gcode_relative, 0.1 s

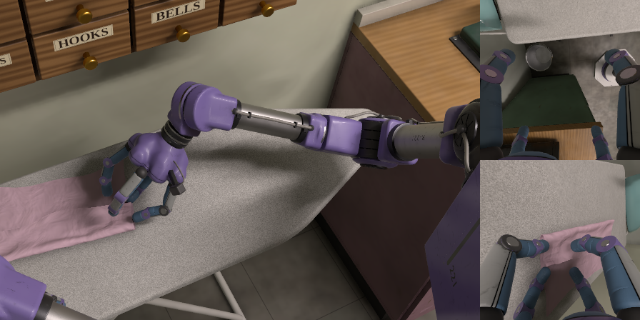R 654 -342 922, 52 36 -77, 79 -55 28, 59, tips 0 -40 179, 40 0 179, 0 39 179, -39 0 179. L 763 62 1087, 0 0 -100, -38 -92 0, 195, tips 0 110 179, 110 0 179, 0 -110 179, -110 0 179. Camera 521 398 2136, -7 -58 -81, -100 -1 9

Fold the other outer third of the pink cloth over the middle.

T1 G91 G1 X-0.4 Y-0.3 Z4.9 A-1.3 B-0.5 C0.0 S59.6
